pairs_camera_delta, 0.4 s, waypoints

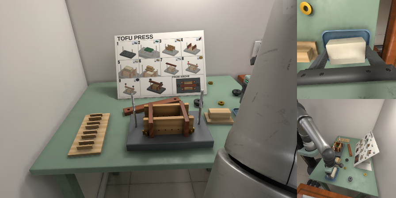R 388 30 607, 6 86 50, 100 -6 -2, 88. Base. Camera 1156, -6 -86 -50

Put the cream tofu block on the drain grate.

position x=-1 y=-13 z=-7 grip=-2
